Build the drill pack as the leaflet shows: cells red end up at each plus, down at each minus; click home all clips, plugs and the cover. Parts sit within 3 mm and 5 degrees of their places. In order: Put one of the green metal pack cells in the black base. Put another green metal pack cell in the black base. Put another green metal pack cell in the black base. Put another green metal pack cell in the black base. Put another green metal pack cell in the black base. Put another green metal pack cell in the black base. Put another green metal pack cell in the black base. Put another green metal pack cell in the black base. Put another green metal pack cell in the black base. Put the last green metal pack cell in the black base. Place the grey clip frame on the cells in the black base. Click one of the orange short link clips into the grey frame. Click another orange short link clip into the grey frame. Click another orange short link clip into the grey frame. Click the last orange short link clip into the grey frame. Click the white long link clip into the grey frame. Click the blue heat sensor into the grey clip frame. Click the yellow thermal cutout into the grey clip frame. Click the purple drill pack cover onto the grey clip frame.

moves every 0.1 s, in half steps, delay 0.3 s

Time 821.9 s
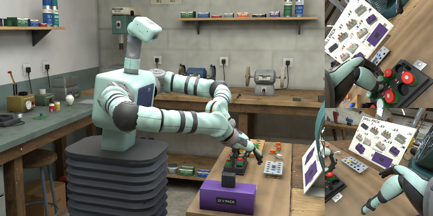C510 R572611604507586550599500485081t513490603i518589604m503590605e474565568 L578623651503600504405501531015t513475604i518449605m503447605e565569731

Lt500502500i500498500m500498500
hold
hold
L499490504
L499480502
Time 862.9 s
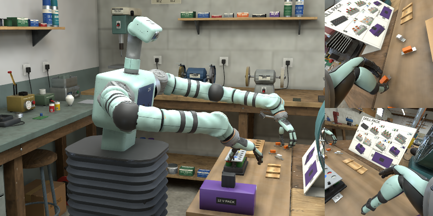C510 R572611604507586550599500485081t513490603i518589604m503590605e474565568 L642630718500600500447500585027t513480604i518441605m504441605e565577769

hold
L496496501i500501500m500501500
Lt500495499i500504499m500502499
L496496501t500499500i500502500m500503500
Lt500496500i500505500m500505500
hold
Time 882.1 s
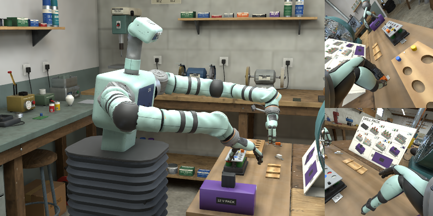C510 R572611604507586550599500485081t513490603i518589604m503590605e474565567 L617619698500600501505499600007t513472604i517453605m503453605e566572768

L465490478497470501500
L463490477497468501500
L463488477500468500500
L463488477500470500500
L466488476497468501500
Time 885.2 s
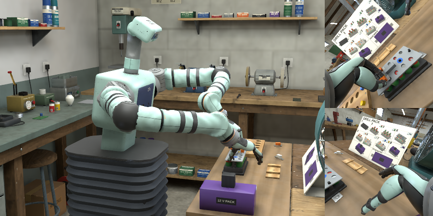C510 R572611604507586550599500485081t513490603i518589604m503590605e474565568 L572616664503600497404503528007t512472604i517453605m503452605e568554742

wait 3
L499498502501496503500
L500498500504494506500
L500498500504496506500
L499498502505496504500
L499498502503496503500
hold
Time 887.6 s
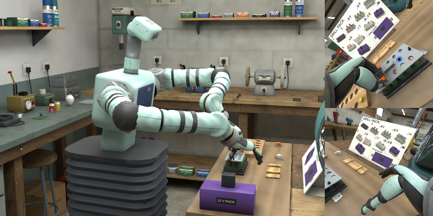C510 R572611604507586550599500485081t513490603i518589604m503590605e474565568 L572618664498600501403498524007t512472604i517453605m503452605e567554740

L499506502m501509496
L499508504i501517492
L499510504
hold
hold
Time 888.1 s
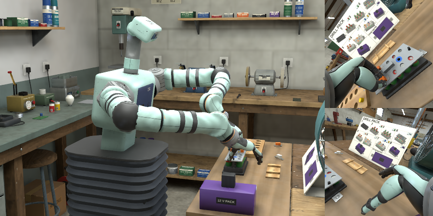C510 R572611604507586550599500485081t513490603i518589604m503590605e474565568 L572618663498600501403498524006t511472604i515454604m503453605e567555739

hold
L499506502
L499502504
L499500504i500516493m500508497
L499496504
L499494504
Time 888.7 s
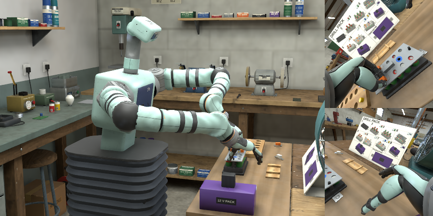C510 R572611604507586550599500485081t513490603i518589604m503590605e474565568 L572618664498600501403498524006t512472604i517454605m504453605e567555739

L499492504
hold
hold
hold
L499498504
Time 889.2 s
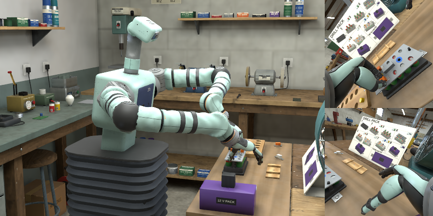C510 R572612604507586550599500485081t513490603i518589604m503590605e474565568 L572618663498600501403498524006t511472604i514453605m503452606e567554740

L499500504
hold
L499500504
hold
hold
Lt503480492i503514494m500507497
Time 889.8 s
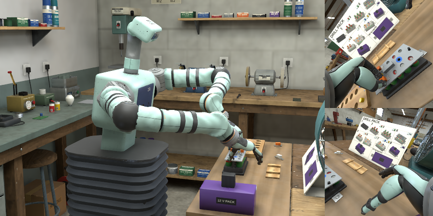C510 R572611604507586550599500485081t513490603i518589604m503590605e474565568 L572618664498600501403498524006t511472604i514453605m503452606e567554740

Lt501493498i501505499m500502499
Lt500501500i499500500m500499500
Li497499500
Lt500501500i498498500m500498500
Lt500502500i499497500m500497500
Lt500504500i499496500m500495500
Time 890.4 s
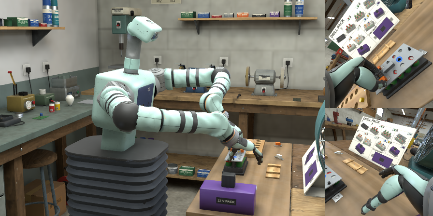C510 R572611604507586550599500485081t513490603i518589604m503590605e474565568 L572618664498600501403498524008t512473604i515453605m503452606e567554739

Lm500497500
Lt500501500i501497500m500497500
Lt501499500
Lt501498500i503498500
L499488504
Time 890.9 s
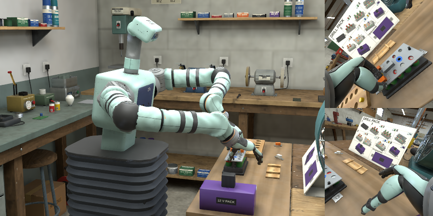C510 R572611604507586550599500485081t513490603i518589604m503590605e474565568 L572618664498600501403498524017t511478604i513448605m503447606e567554739

L499480504t501499500i502499500
L500470506i502500500
L503462511
L512464527i501500500
L520474542
L515486532
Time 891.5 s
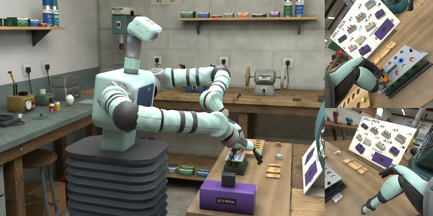C510 R572611604507586550599500485081t513490603i518589604m503590605e474565568 L572615664498600501403498524017t512476604i517446605m503446606e567552740

L504494512
hold
hold
hold
hold
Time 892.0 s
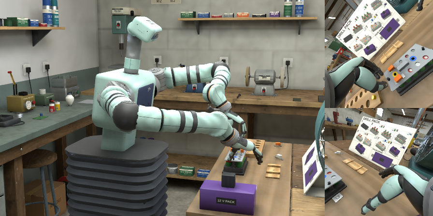C510 R572611604507586550599500485081t513490603i518589604m503590605e474565568 L575609671498600501403498524017t512476604i518446605m503446606e568549748

Lt500501500i500498500m501501499
Lt500508502i500489502m501507494
Lt500520502i498477502m501516480
Lt500528500i496470499m501515468
Lt501527497i496475496m501509467
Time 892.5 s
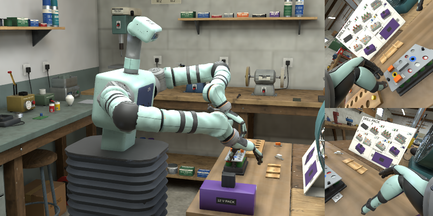C510 R572611604507586550599500485081t513490603i518589604m503590605e474565568 L575609670498600501403498524017t512476604i518446605m503446606e568549748

Lt501519497m501503476
Lt500510498m501502490
Lm500501495
hold
Lt500501500
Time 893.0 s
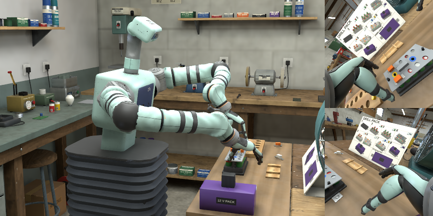C510 R572611604507586550599500485081t513490603i518589604m503590605e474565568 L575609670498600501403498524055t513506604i514415605m505463568e568549747

hold
hold
L511490516
L529484533t500496501i499500500
L546492553500498500500
L562506569500496500500t500496501i499503500
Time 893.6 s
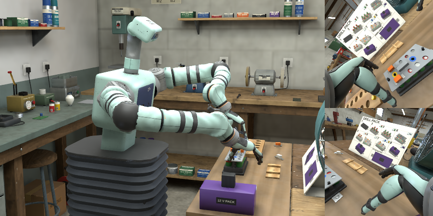C510 R572612604507586550599500485081t513490603i518589604m503590605e474565568 L576609671498600502403498524059t513511603i513415605m505464563e568549748

L569512573499494497500t500495501
L569512573499494497500i500504500
L567512572500494500500i500504500
L567510572501494498500t500495500i500505500
L567510572501492498500t500492500i500505500
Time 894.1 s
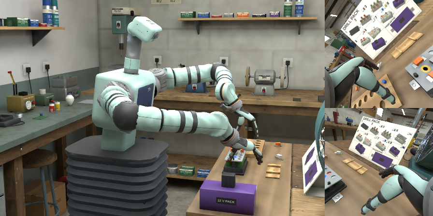C510 R572611604507586550599500485081t513490603i518589604m503590605e474565568 L591610687499600501402498521053t513506604i512418605m505464563e567551763

L567512572498492499500t500500501i500503500m500500499
L569512571499494497500t500492500i501512500m500500498
L567512570501494498500t500501499i500504500m500500499
L567512572501494498500t500494499i500504500e490506524
L569510573499494497500t500495499i500505500m500500501
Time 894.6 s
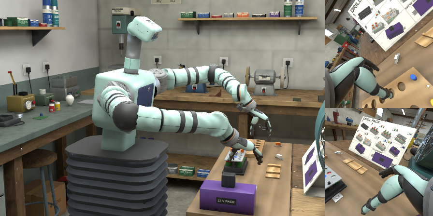C510 R572611604507586550599500485081t513490603i518589604m503590605e474565568 L611614706499600500401499514044t513500606i513424605m505464563e564555779

L569510571499494497500t500492499i500505500
L562516567498494499500t500491500
L546522551t500498500i500505500
L527530532501498498500t500489499i501515498m500500498
L514536515t500498500i500501500m501500500
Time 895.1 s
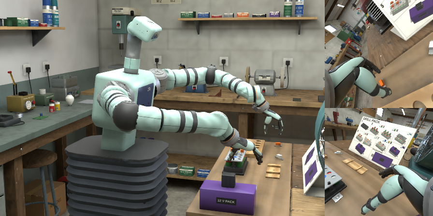C510 R572611604507586550599500485081t513490603i518589604m503590605e474565568 L630618726499600500400499509030t513491605i513434606m505464562e561557786

L504534506t500492499i500505499m500500499
L499526502t500502500i499493501m500500501
L497516501
L497512501
L497510501i500498500
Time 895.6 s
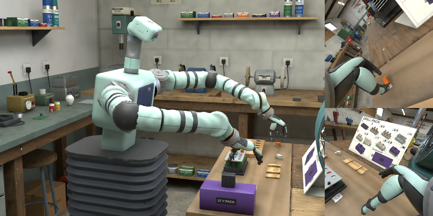C510 R572611604507586550599500485081t513490603i518589604m503590605e474565568 L636628733499600500400499508018t513483604i513441605m505464562e561563785

L498506499
hold
hold
hold
hold
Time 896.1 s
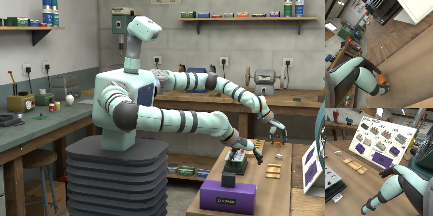C510 R572611604507586550599500485081t513490603i518589604m503590605e474565568 L636631732500600500400500508023t513485604i513436606m505464562e561565785

L497496501
hold
L496496499
hold
L497496501
hold
Lt500498500i500502500
Lt500495499i500505499
L499498502t500498500i500503500
Lt500496500i500505500
Lt500497500i500504500
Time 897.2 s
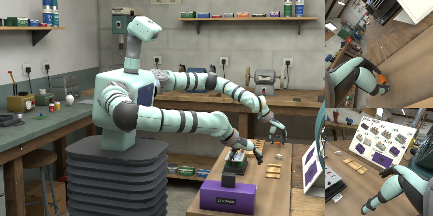C510 R572611604507586550599500485081t513490603i518589604m503590605e474565568 L636631732500600500400500507022t513485604i513437606m505464562e561565785

Lt500496500i500505500
Lt500496500i500505500
Li500505500
Lt500497500i500505500
Lt500499500i500502500
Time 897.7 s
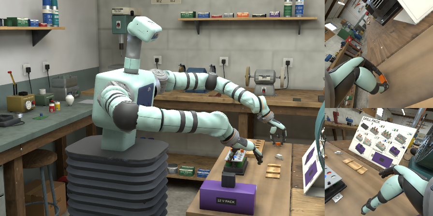C510 R572611604507586550599500485081t513490603i518589604m503590605e474565568 L636631733500600500400500507014t513480604i513443605m505464562e561565785

Lt500495499i501506498
Lt501489497i502512496m500500498
Lt501484495i502516494m500500497
Li502514495
Lt501484496i502515495m500500497
Lm500500497
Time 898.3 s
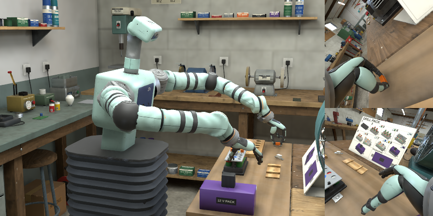C510 R572611604507586550599500485081t513490603i518589604m503590605e474565568 L636631733500600500400500507010t513478604i513447605m505464562e561565785

hold
L497496501t501485495m500500497
L497490501
L497480501
L497468501m500500498
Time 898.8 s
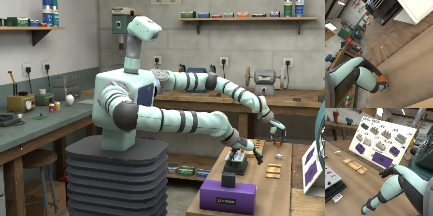C510 R572611604507586550599500485081t513490603i518589604m503590605e474565568 L636631733500600500400500507009t513476604i513447605m505463557e561565785

L494460498
L486454485
L476452469500502500500m500499498e504474493
L469468460500514500500e504480493
L464484455500528500500
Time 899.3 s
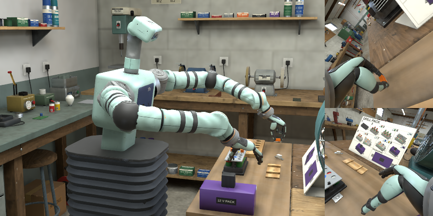C510 R572611604507586550599500485081t513490603i518589604m503590605e474565568 L636625732500600500400500508008t513476604i513447605m505463554e561562786

L464488455500532500500
L464490455499532502500
L464492455499534502500
L462492454500534500500
L464492455500534500500
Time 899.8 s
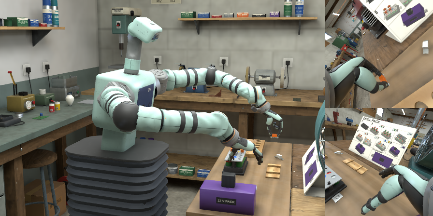C510 R572611604507586550599500485081t513490603i518589604m503590605e474565567 L628618721500600500403500524009t513476604i513447605m505462553e561558786

L464490455499534502500
L464490455497532501500
L465490453498532499500
L465490453500534500500
L462492454500534500500
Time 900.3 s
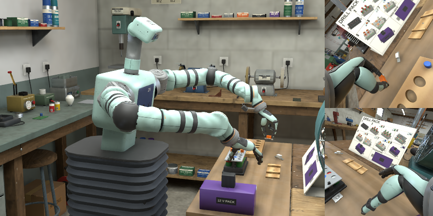C510 R572611604507586550599500485081t513490603i518589604m503590605e474565567 L619616708500600501416499554009t513476604i513447605m505462552e562559784

L462492454500532500500
L463490452499532502500
L465490453499534502500
L464492455498534499500
L464490455498532499500
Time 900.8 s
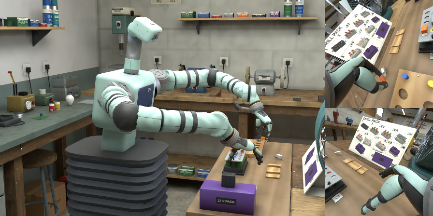C510 R572611604507586550599500485081t513490603i518589604m503590605e474565567 L609615695500600501437500578009t513476604i513447605m505462552e564560779

L464490455500532500500
L464492455500534500500e508504463
L464492455499534502500
L464492457499532502500
L464492457498532499500
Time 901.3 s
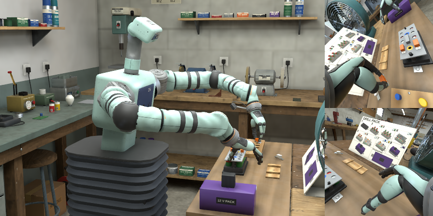C510 R572611604507586550599500485081t513490603i518589604m503590605e474565568 L600613681500600501465500594009t513476604i513447605m505462552e566562772

L464490455498534499500
L464492455500532500500
L464490455500532500500
L464490455500534500500
L464490455498532499500
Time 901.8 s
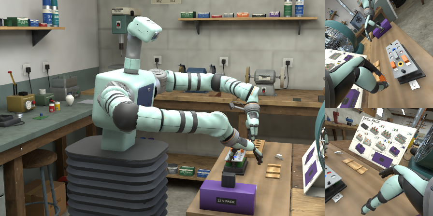C510 R572611604507586550599500485081t513490603i518589604m503590605e474565568 L591611668500600500497500600009t513476604i513447605m505462552e568564761

L464492455498530499500
L467500460500518500500
L469506465
L480512479
L492518493
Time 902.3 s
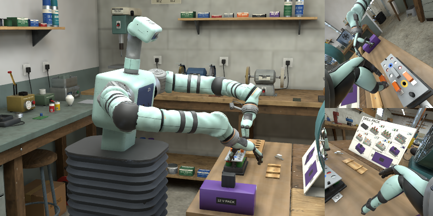C510 R572611604507586550599500485081t513490603i518589604m503590605e474565568 L581610655500600500527500596009t513476604i513447605m505462552e568567746

L497518501
L499516504
L497510503
hold
hold
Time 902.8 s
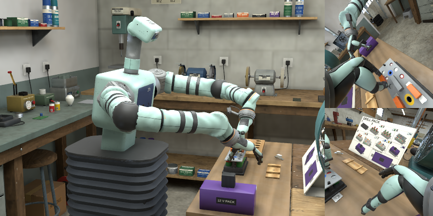C510 R572611604507586550599500485081t513490603i518589604m503590605e474565568 L577614649500600500530500596009t513476604i513447605m505462552e567569741

hold
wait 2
L501498504
hold
L499496504
hold
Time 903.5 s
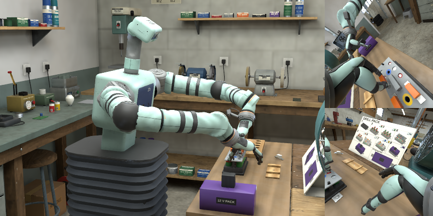C510 R572611604507586550599500485081t513490603i518589604m503590605e474565568 L577616649500600500529500596009t513476604i513447605m505462552e567570741

hold
L499500502498502499500
L497502501
L497502503496502499500
L497502503496502499500
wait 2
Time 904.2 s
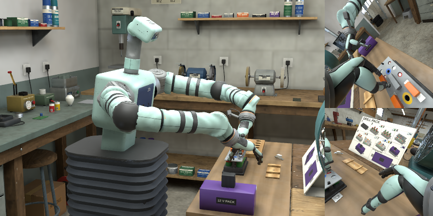C510 R572612604507586550599500485081t513490603i518589604m503590605e474565568 L577616649500600499530501595009t513476604i513447605m505462552e567571741

hold
L497500501
L497504503
L499504504
L499502504
hold
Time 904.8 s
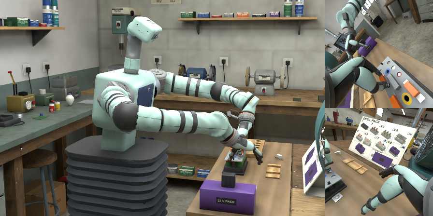C510 R572611604507586550599500485081t513490603i518589604m503590605e474565568 L577617649500600498531502595009t513476604i513447605m505462552e567572742

hold
L499502502t500483495i503519493
L499504504t501479492i504523490
L499504504t501478492
L499506504
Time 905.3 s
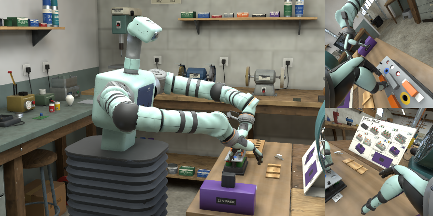C510 R572612604507586550599500485081t513490603i518589604m503590605e474565568 L577618649500600498531502595009t513476604i513447605m505462552e567573742

L497508503
L497510503
hold
hold
hold
L497506503
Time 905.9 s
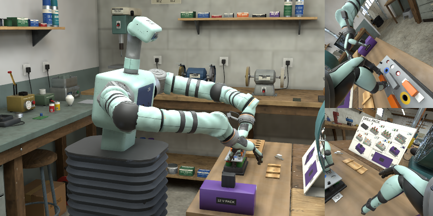C510 R572611604507586550599500485081t513490603i518589604m503590605e474565568 L577619649500600498531502595008t513476604i515447605m505462552e567573742

L497504503
L497500503t502478492
L497498503
L497494503
L497492503
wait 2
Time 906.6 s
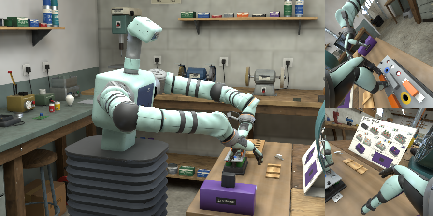C510 R572612604507586550599500485081t513490603i518589604m503590605e474565568 L577618649500600498531502595008t514476604i516447605m505462552e567573742

hold
L497498503
L497502503
hold
Lt502478492
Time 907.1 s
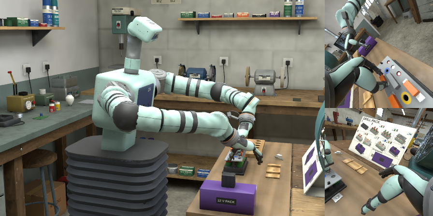C510 R572611604507586550599500485081t513490603i518589604m503590605e474565568 L577618649500600498531502595008t514476604i516447605m505462552e567572742

hold
hold
Lt501488497i500512496
Lt499500500i500500501
Lt500501500i500499500
Lt500501500i501499500
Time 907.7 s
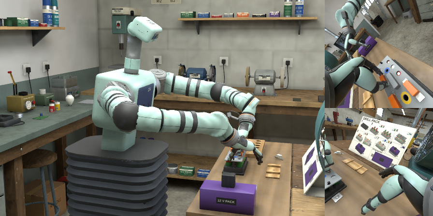C510 R572612604507586550599500485081t513490603i518589604m503590605e474565568 L577618649500600498531502595008t514476604i516447605m505462552e567573742

Lt500502499i501498499
Lt501503500i501498500
Lt500504500i500496500
Lt500503500m500500501
L497492503i498497500m500501505
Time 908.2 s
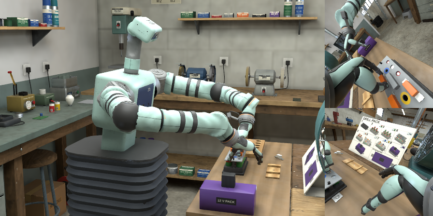C510 R572611604507586550599500485081t513490603i518589604m503590605e474565568 L577619649500600498531502595013t514479604i516445606m505462552e567573742

L497484503t499500501i498498500
L499474504i498499500m500500505e503484499
L499462504i498499500m500500505e504476499
L499466504t499500500m500500505e503482499
L499482502e501494498
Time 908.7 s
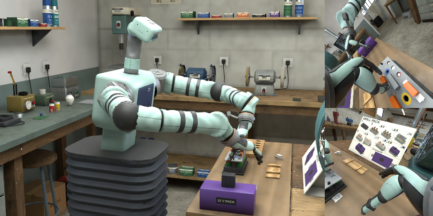C510 R572611604507586550599500485081t513490603i518589604m503590605e474565568 L577617649500600498531502595017t514482604i514440606m505463557e567572742

Le499500496
hold
hold
L501490523
L505482544500498500500
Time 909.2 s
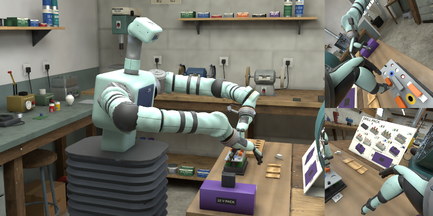C510 R572611604507586550599500485081t513490603i518589604m503590605e474565567 L577612649500600498531502595018t513482605i513440606m505463562e568568742

L510488560499486502500
L510500571499474502500
L511506577500468500500
L509504576500468500500t500501500i500499500
L509504575501468503500
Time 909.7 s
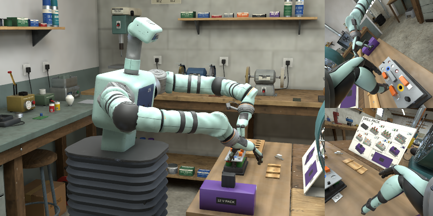C510 R572611604507586550599500485081t513490603i518589604m503590605e474565567 L579610659500600498524502597018t513482605i513440606m505463562e569567751

L509504575501466503500
L509504575502468501500
L511504575502468501500t500501500
L511504575500468500500e476480561
L509506575500468500500i500499500
